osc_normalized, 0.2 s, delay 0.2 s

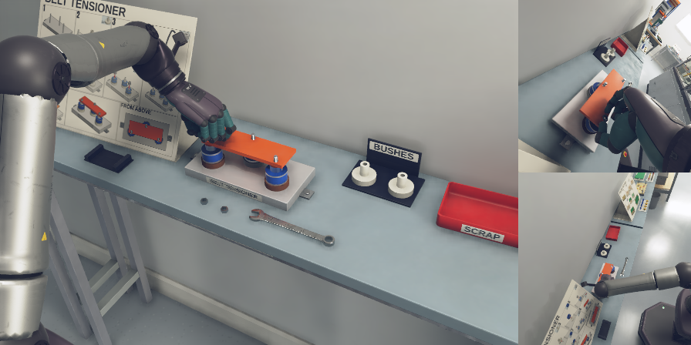R 618 78 958, 0 0 -100, 17 -99 0, 9, tips 18 30 106, 18 64 108, 7 43 74, -10 40 66, -22 39 59. Base. Camera -100 -523 1641, 64 43 -64, 52 -85 -6

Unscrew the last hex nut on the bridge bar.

[0.000, 0.000, 0.000, 0.000, -0.001, 0.022, 0.90, 0.001, 0.022, 0.000, 0.007, -0.024, -0.003, 0.000, 0.000, 0.000, 0.000, 0.000, 0.000, 0.000, 0.000, 0.000, 0.000, 0.000, 0.000]
